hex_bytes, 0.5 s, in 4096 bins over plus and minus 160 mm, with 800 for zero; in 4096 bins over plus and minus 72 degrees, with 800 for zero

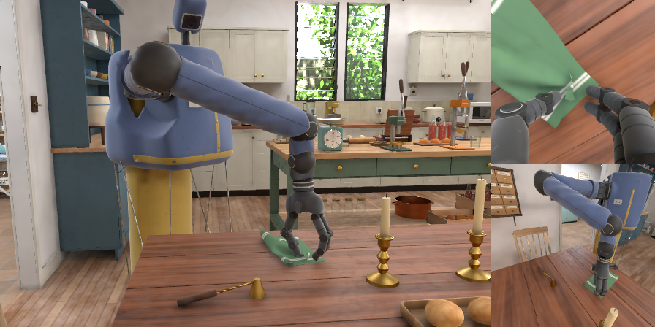R 176 434 1131, 7 100 -4, 87 -8 -49, 40, tips 0 -32 177, 15 31 178, -15 31 178. Camera 464, 0 16 99, 100 0 0

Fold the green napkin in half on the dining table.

8349147D37E08027FEBC4800800800800800800800800800
